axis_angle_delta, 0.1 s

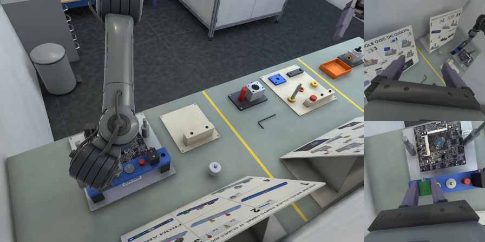R 292 -552 970, -41 8 -91, 17 99 1, 34. L 495 107 1238, 32 -68 -66, -84 -53 15, 94. Base. Camera 618 -595 1563, -45 43 -79, 62 78 7

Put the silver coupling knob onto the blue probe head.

right position: 0.0 0.0 0.3; gripper: 4.0
left position: 0.0 0.0 0.0
